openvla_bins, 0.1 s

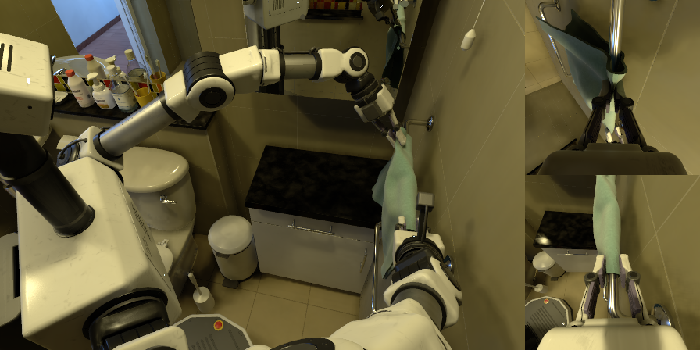R 293 100 632, 33 -25 91, 94 5 -33, 19. L 328 -85 776, 62 74 27, 68 -33 -65, 4. Camera 1866, -8 -67 -73

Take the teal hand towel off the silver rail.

127 126 125 128 128 128 26 129 128 128 128 128 128 0
